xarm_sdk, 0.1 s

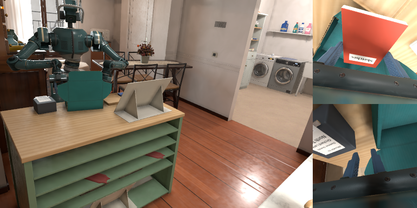R 514 -152 127, 57 0 -82, 0 100 0, 28. L 508 137 116, 15 -30 -94, 88 47 -1, 94. Base. Camera 2098 -286 663, -81 47 -36, 47 88 10
right.set_servo_cartesian([514.1, -152.2, 127.5, 179.9, 35.1, -179.9])
right.set_gripper_position(219)
left.set_servo_cartesian([508.1, 136.8, 116.3, -179.6, 19.8, 118.2])
left.set_gripper_position(730)
base.move(0.0, 0.0, 0.0)

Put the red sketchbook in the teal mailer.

right.set_servo_cartesian([514.1, -152.4, 127.5, 179.8, 35.1, -179.9])
left.set_servo_cartesian([508.4, 61.9, 116.3, -180.0, 20.0, 99.1])
left.set_gripper_position(649)
base.move(0.1, 0.0, 0.0)
